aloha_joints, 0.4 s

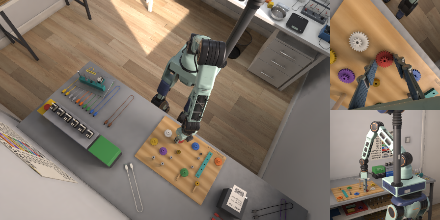R joints -25 41 4 118 -7 21 -25, 397 200 33, 0 0 -100, -86 50 0, 50. Torso joints 406. Base. Camera 781 187 1173, -39 -14 -91, -56 82 11
[-0.437, 0.722, 0.070, 2.062, -0.123, 0.362, -0.437, 0.36, 0.406, 0.000, 0.000, 0.000]

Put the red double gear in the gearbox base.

[-0.418, 0.604, 0.094, 2.073, -0.112, 0.470, -0.447, 0.32, 0.405, 0.000, 0.000, 0.000]
